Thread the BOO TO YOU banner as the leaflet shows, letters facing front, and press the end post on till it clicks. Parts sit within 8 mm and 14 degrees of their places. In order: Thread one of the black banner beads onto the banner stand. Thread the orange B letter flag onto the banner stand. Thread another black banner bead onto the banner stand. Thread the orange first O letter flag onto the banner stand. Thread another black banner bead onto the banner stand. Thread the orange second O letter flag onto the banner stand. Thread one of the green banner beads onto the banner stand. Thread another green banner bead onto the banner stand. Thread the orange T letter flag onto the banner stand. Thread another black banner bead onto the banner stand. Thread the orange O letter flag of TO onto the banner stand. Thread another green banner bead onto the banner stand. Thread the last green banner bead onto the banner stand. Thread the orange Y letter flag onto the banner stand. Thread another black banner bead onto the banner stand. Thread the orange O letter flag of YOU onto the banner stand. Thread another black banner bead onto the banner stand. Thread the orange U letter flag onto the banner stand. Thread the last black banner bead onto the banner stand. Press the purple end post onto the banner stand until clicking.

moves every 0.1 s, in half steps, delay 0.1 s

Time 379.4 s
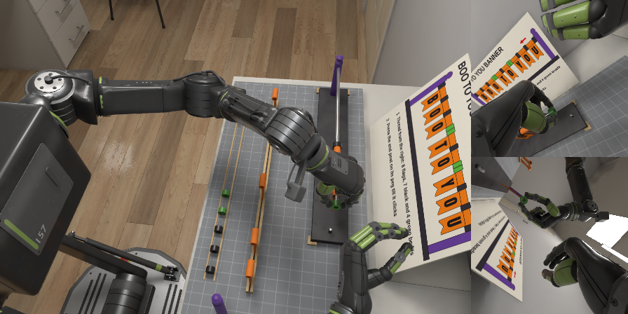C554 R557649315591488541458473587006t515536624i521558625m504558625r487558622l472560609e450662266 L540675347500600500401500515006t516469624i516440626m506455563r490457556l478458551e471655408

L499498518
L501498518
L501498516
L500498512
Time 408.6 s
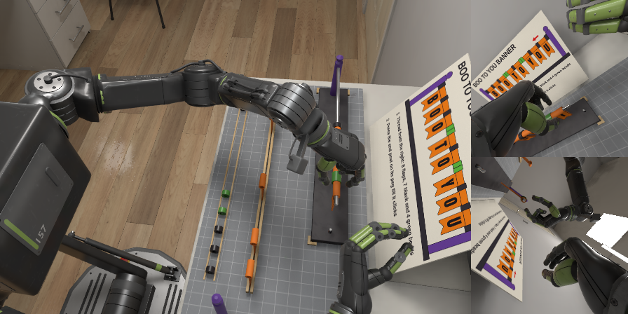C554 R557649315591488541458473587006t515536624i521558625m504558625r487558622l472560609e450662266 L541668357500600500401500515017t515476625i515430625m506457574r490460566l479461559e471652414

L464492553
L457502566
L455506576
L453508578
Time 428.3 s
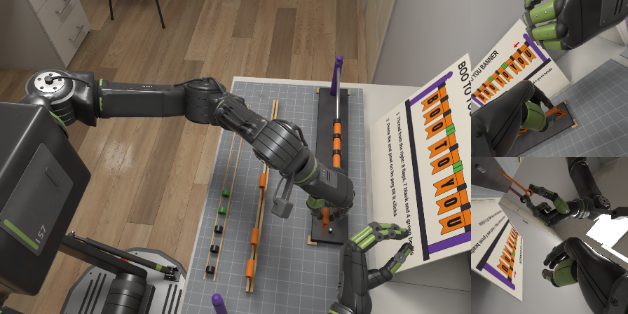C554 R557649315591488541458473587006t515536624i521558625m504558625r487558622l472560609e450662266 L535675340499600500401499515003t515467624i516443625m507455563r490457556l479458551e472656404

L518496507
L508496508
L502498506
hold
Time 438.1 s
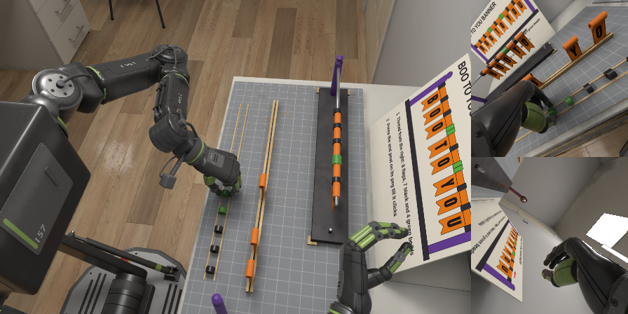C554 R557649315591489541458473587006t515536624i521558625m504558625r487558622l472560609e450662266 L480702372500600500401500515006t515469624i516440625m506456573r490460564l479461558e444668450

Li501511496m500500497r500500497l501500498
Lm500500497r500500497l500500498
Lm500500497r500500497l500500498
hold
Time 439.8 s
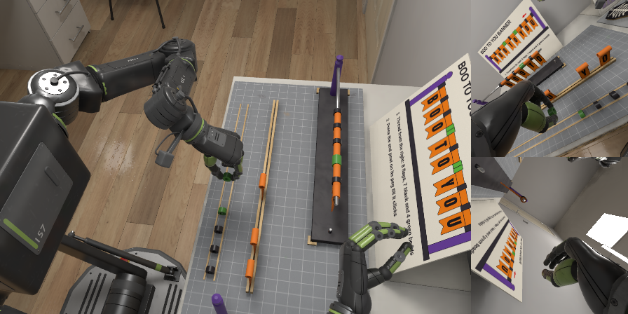C554 R557649315591488541458473587006t515536624i521558625m504558625r487558622l472560609e450662266 L485680370500600500401500515006t515469624i516440625m506455563r490458556l478458551e452660446

L568482453
L570488449e540490443
L570490447
L572492447
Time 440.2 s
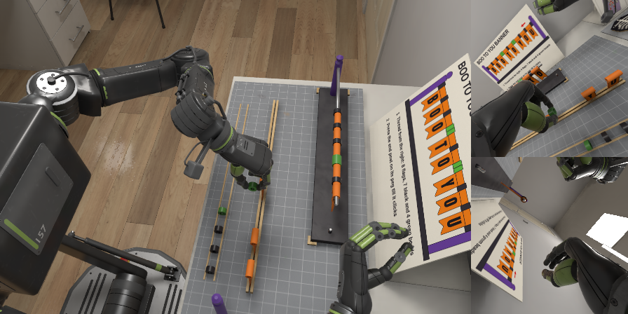C554 R557650315591489541458473587006t515536624i521558625m504558625r487558622l472560609e450662266 L500676359499600500401499515006t515469624i516440625m506455563r490458556l478458551e461658434

L574494447
L574496449
L576496453
L576496461
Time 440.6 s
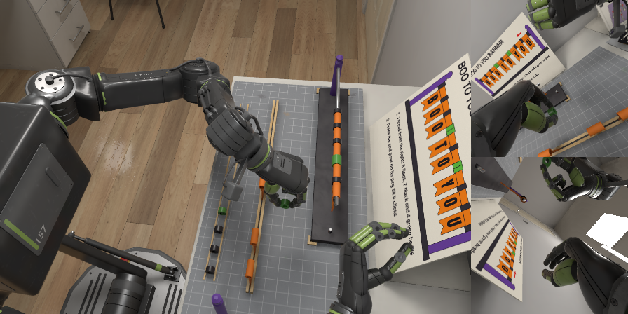C554 R557649315591488541458473587006t515536624i521558625m504558625r487558622l472560609e450662266 L517675347499600500401499515006t515469624i516440625m506455563r490458556l478458551e468656420

L571496471
L567498481
L558498490
L548500498e505486478
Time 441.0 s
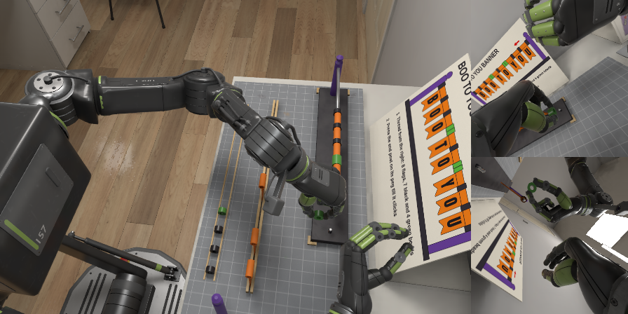C554 R557649315591488541458473587006t515536624i521558625m504558625r487558622l472560609e450662266 L532675341499600500401499515006t515469624i516440625m506455563r490458556l478458551e472653409

L534500507
L519498517
L507500518
L502498512
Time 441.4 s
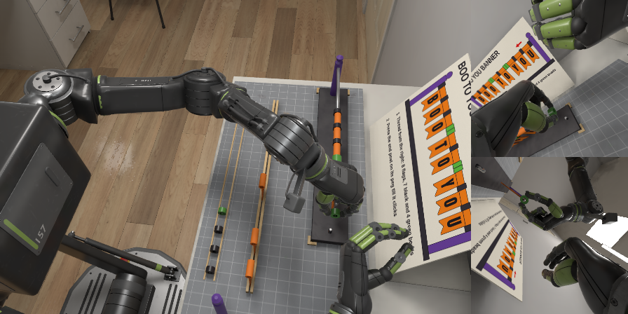C554 R557650315591488541458473587006t515536624i521558625m504558625r487558622l472560609e450662266 L539675343500600500401500515006t515469624i516440625m506455563r490458556l478458551e472651406

L500498506
L498498502
hold
hold
hold
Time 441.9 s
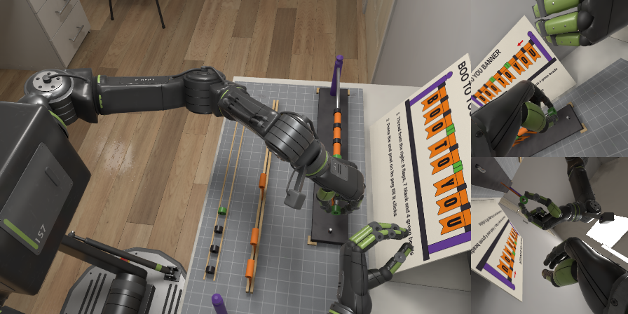C554 R557649315591488541458473587006t515536624i521558625m504558625r487558622l472560609e450662266 L540675344500600500401500515006t515469624i516440625m506455563r490458556l478458551e472651407

hold
L498498502t502488497r500499500
hold
hold
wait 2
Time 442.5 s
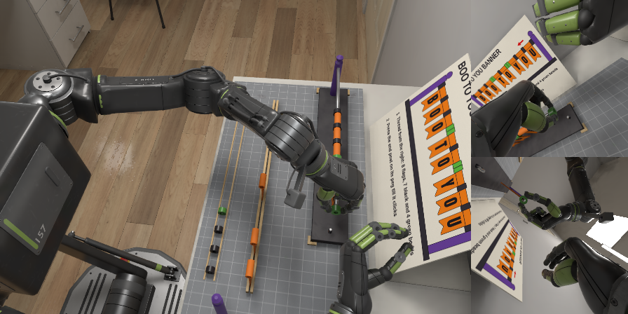C554 R557649315591488541458473587006t515536624i521558625m504558625r487558622l472560609e450662266 L540675344500600500401500515006t516469624i516440625m506455563r490457556l478458551e472651408

L498496502
L498496504
L498498506
L498498506
L498498506
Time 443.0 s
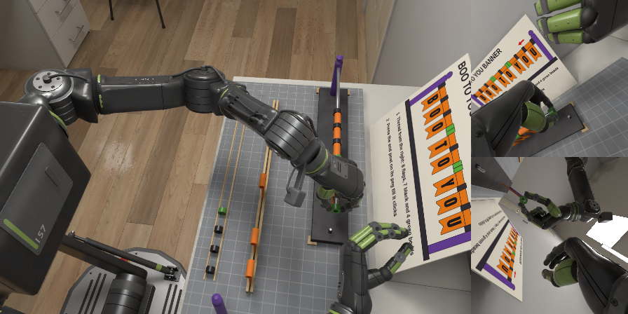C554 R557649315591488541458473587006t515536625i521558625m504558625r487558622l472560609e450662266 L540675345500600500401500515006t516469624i516440625m506455563r490457556l478458551e472651408

L498498508
L500498508
L500496512
L499496516
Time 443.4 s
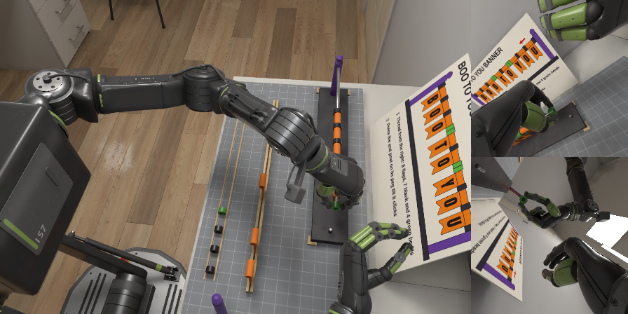C554 R557649315591488541458473587006t515536624i521558625m504558625r487558622l472560609e450662266 L540675347500600500401500515006t516469624i516440625m506455563r490457556l478458551e472651409

L499498520
L499498520
L499498516
L500496512
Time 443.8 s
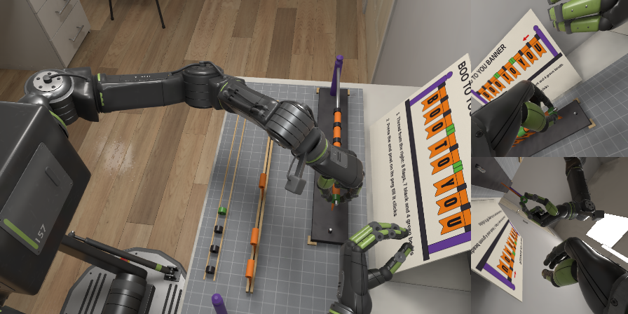C554 R557649315591488541458473587006t515536624i521558625m504558625r487558622l472560609e450662266 L541675351500600500401500515004t516467624i516442625m506455563r490457556l479458551e471652412

L500496510
L500498510
hold
hold
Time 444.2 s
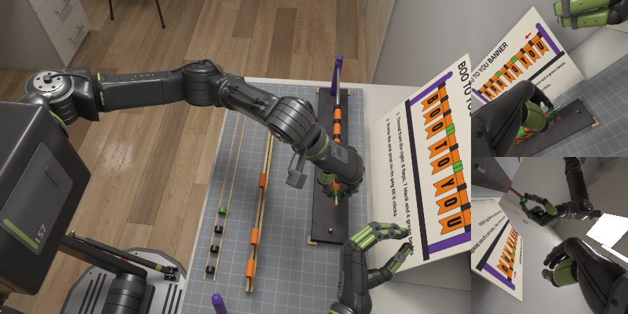C554 R557649315591488541458473587006t515536624i521558625m504558625r487558622l472560609e450662266 L541675354500600500401500515004t516467624i516442625m506455563r490457556l479458551e471652414

hold
Lt500495499i501505499
Lt501500500i500501500
Lt500502500i500498500
Lt500504500i500496500
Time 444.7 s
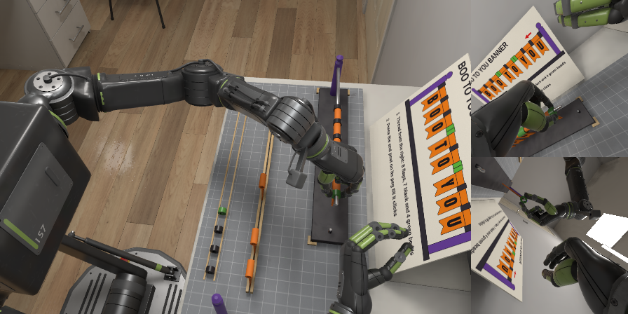C554 R557649315591488541458473587006t515536624i521558625m504558625r487558622l472560609e450662266 L541675354500600500401500515005t516468625i516441625m506455563r490457556l479458551e470652414

Lt499508500i499492500m500501503r500501502l500501502
Li499492500m500501506r500502506l500501504
Lt500504500m500500506r500503507l500501505
Lt500501500m500500506r500502506l500501505
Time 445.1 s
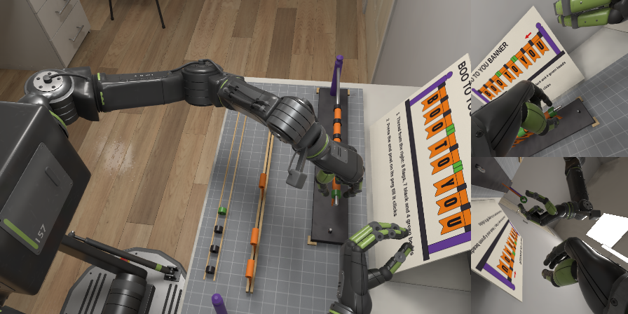C554 R557649315591488541458473587006t515536624i521558625m504558625r487558622l472560609e450662266 L541675354500600500401500515016t515476625i515432625m506456567r490459560l479459554e470652414

Lm500500505r500501504l500501504
Lm500500502l500501503
L498494500m500500502
L498488500r500500501l500500501
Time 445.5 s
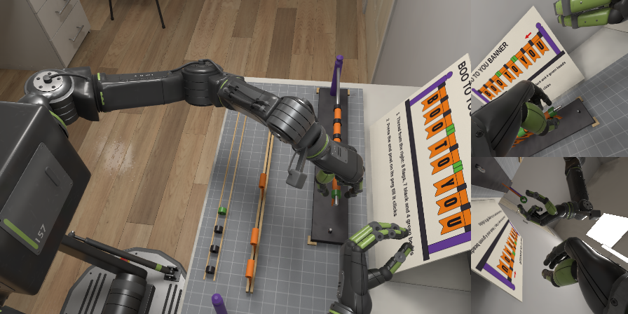C554 R557649315591488541458473587006t515536624i521558625m504558625r487558622l472560609e450662266 L541675354500600500401500515018t515476625i515431625m506456572r490460565l479461559e470652414

L498480498m500500502
L498472498
L490464500m500500501
L480460501
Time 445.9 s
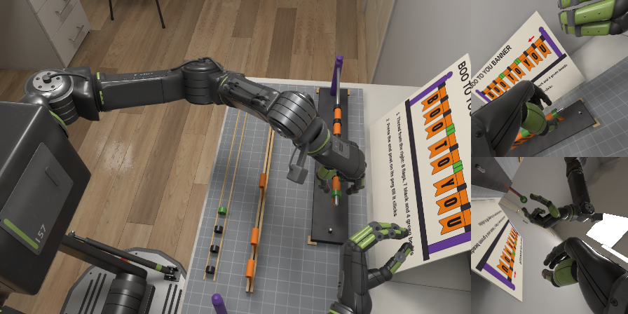C554 R557649315591488541458473587006t515536624i521558625m504558625r487558622l472560609e450662266 L541671354500600500401500515018t515476625i515431625m506456574r490460566l479461559e471650413

L464468503
L442488506
L422502509e486512542
L412506509
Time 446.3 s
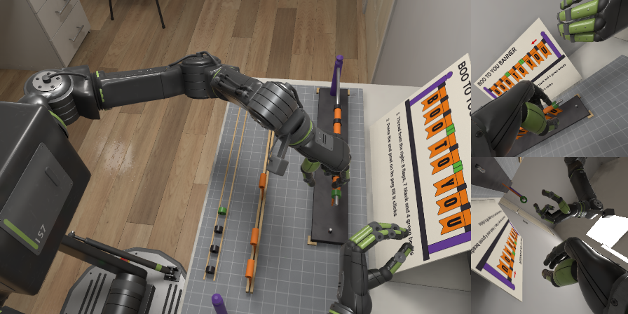C554 R557649315591488541458473587006t515536624i521558625m504558625r487558622l472560609e450662266 L531666354501600500401501515018t515476625i515431625m506456574r490460566l479461559e470649417

L408510509
L410510509
L410510511
L408510509
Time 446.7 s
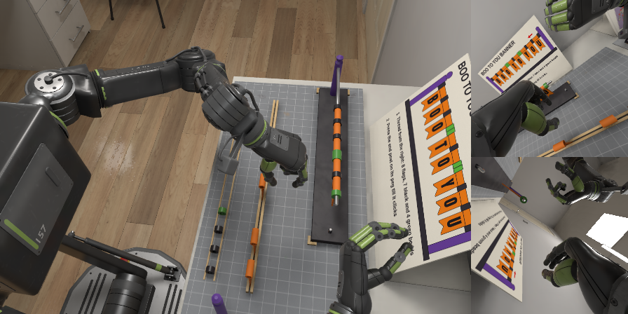C554 R557649315591488541458473587006t515536624i521558625m504558625r487558622l472560609e450662266 L512668357501600500401501515018t515476625i515431625m506456574r490460566l479461559e466653426

L408510507e485494529
L408510505e487476532
L412520505e487474532
L416536507
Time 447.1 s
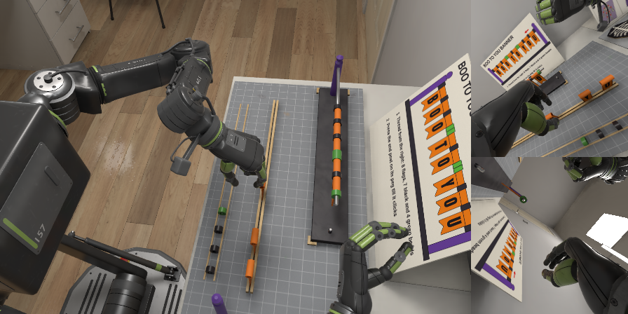C554 R557649315591488541457473587006t515536624i521558625m504558625r487558622l472560609e450661266 L492671359501600500401501515018t515476625i515431625m506456574r490460566l479461559e463652433

L432552505
L454570502e483532515
L476574501
L488570502
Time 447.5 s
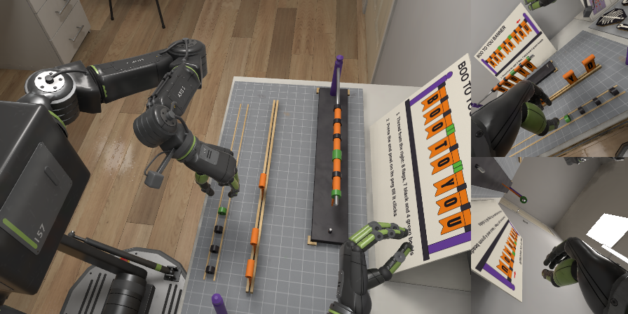C554 R557649315591488541458473587006t515536624i521558625m504558625r487558622l472560609e450661266 L480684360501600500401501515018t515476625i515431625m506456574r490460566l479461559e459655438

L494562500
L496550500
L496540500
L498530498
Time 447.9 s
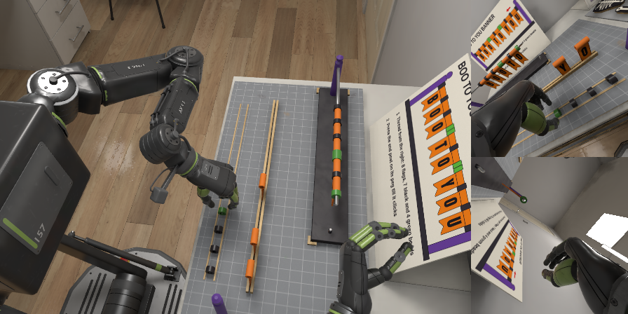C554 R557649315591489541458473587006t515536624i521558625m504558625r487558622l472560609e450661267 L479697360500600500401500515018t515476625i515431625m506456574r490460566l479461559e456662440

L498520498
L498512498
L498504500
hold
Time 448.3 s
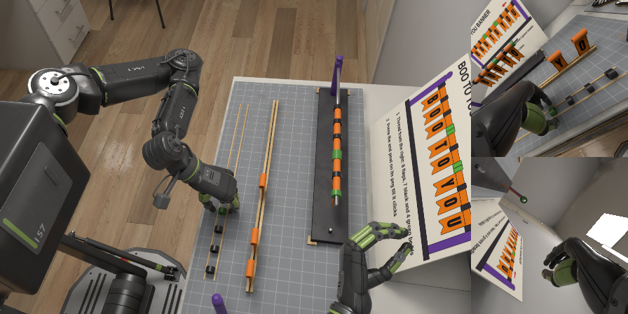C554 R557649315591489541458473587006t515536624i521558625m504558625r487558622l472560609e450661266 L479702360500600500401500515018t515476625i515431625m506456574r490460566l479461559e454665440

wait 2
Lt499494500i500504501
hold
Lt500494500i501505500
Lt500495500i501508500
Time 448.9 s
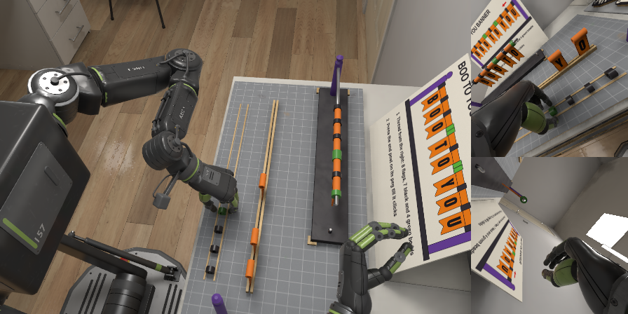C554 R557649315591488541458473587006t515536624i521558625m504558625r487558622l472560609e450661266 L479702360500600500401500515012t515472625i515434626m506456574r490460566l479461559e454665441

Lt500495500
Lt500498500
Lt501495498i501505498
Lt501491497i501509496m500500497r500500498l500500498
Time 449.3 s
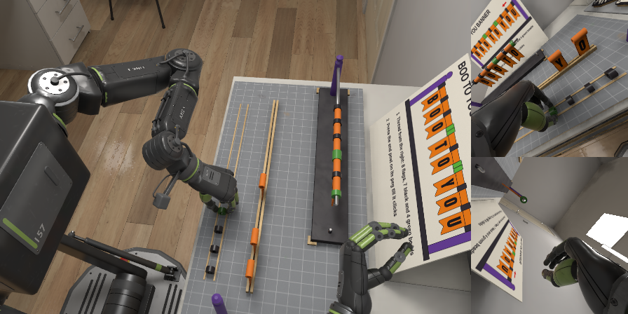C554 R557649315591488541458473587006t515536624i521558625m504558625r487558622l472560609e450661266 L479702360500600500401500515007t515469625i515438627m506456574r490460566l479461559e454665441

Lt502487496i502512496r500500497
Lt501488496m500500497r500500497l501500497
Lt501488496m500500497r500500497
Lt501488497m500500497r500500497l501499498
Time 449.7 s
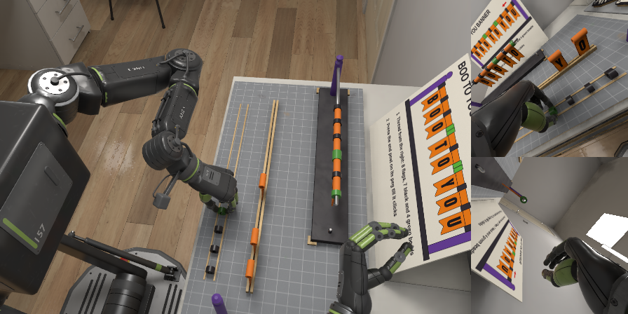C554 R557649315591488541458473587006t515536624i521558625m504558625r487558622l472560609e450661266 L479702360500600500401500515005t515468624i516439626m506456571r490460563l479461557e454665441

L498494498t501489497i501512496m500500497r500500497l500500498
L498486498
L498476500m500500497r500499497l500500498
L496466500
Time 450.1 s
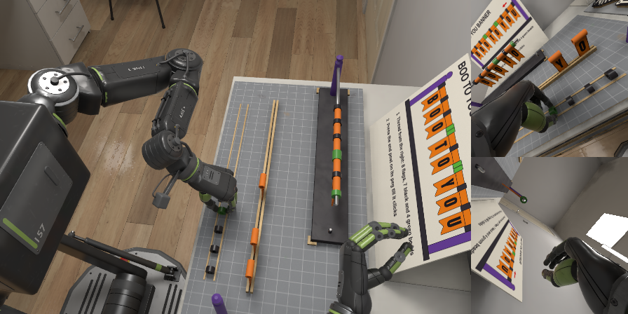C554 R557649315591488541458473587006t515536624i521558625m504558625r487558622l472560609e450661266 L479701360500600500401500515005t515468624i515439626m507456568r490460560l479461554e455664440

L496458500
L498450500m500500497r500499498l500499498e516470495
L500440500
L508434494
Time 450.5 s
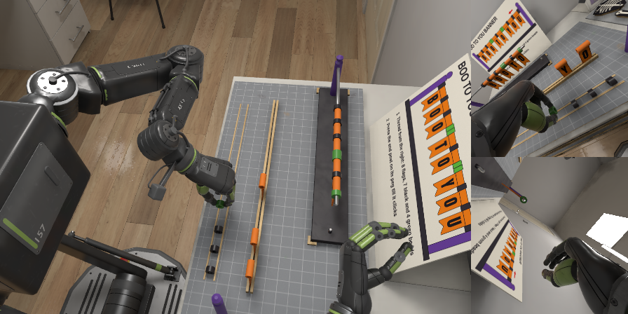C554 R557649315591488541458473587006t515536624i521558625m504558625r487558622l472560609e450662266 L479692360500600500401500515005t515468624i515439626m507456565r490459558l479460552e457660440

L523432487m500499499r499499499l500499499
L541442482
L559460476
L571478471
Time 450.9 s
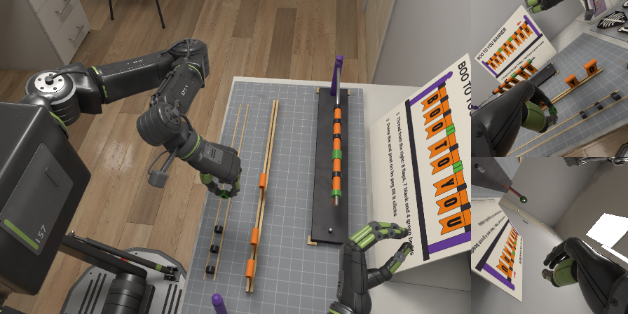C554 R557649315591488541458473587006t515536624i521558625m504558625r487558622l472560609e450662266 L484679358500600500401500515006t515468624i515439626m507455563r490458556l478458551e461653435

L577488469
L579494469
L579498469e517492463
L579498469
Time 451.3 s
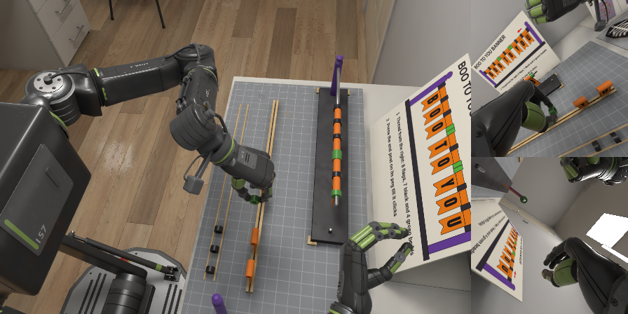C554 R557649315591488541458473587006t515536624i521558625m504558625r487558622l472560609e450662266 L501675351499600500401499515006t515468624i515439626m507455563r490458556l478458551e466651428

L581496469
L579496473
L577496475
L573498479
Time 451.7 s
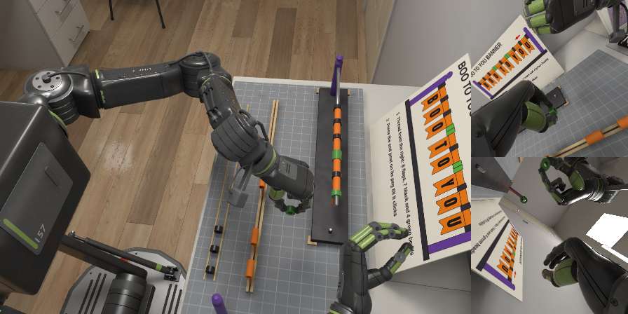C554 R557650315591488541458473587006t515536624i521558625m504558625r487558622l472560609e450662266 L519675345499600500401499515006t515468624i515439626m507455563r490458556l478458551e470649418

L565498484
L556498490
L546498498
L534498507
